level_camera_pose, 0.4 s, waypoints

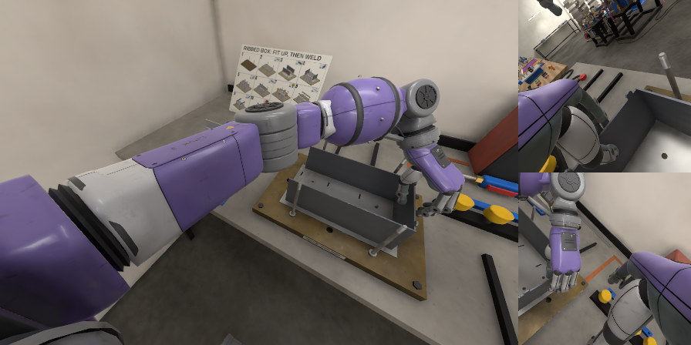R 415 181 119, 0 100 0, 24 0 97, 72, tips 15 -12 123, 16 105 124, 6 44 74, -10 40 66. L 342 333 225, 6 99 -8, -54 10 83, 21, tips 15 -29 124, 21 -65 125, 5 -65 125, -12 -65 121. Base. Camera 432, 0 71 70, 100 0 0
R604545280500600500524500597072t500500500i500500500m500500500r500500500 L586583306506599492446510583021t500500500i500500500m500500500r500500500 B500500500

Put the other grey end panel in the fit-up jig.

R604545280500600500524500597071t500501500 L586581306506599492446510583021m499499500
